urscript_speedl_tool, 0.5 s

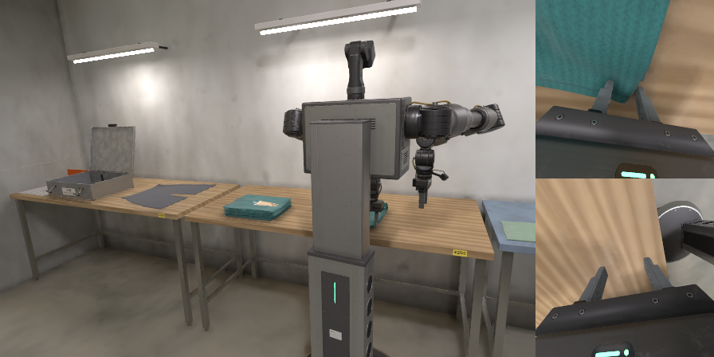R 672 494 1469, 1 100 1, -55 1 -83, 64. L 472 624 1583, 0 100 0, 83 0 -56, 40. Base. Camera 646, -1 23 97, 100 6 0

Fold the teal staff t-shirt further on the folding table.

speedl(in_tool([0.000, 0.000, 0.000, 0.00, 0.00, 0.00]), a=5) # right
rq_move(106) # right
speedl(in_tool([0.000, 0.000, 0.005, 0.00, 0.00, 0.00]), a=5) # left
rq_move(163) # left
set_base([0.000, 0.000, 0.000])
